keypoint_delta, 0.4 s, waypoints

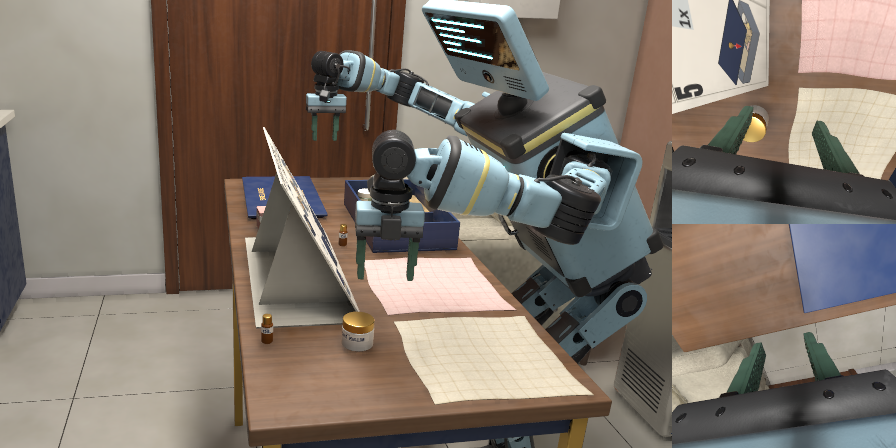R -14 452 1935, 0 100 0, -98 0 -17, 48. L 106 479 1050, 1 100 0, 100 -1 1, 74. Base. Camera 589, 1 35 94, 100 -4 0

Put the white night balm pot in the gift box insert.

R500500500500500500500500500 L458528442504499499495499498 B500500500
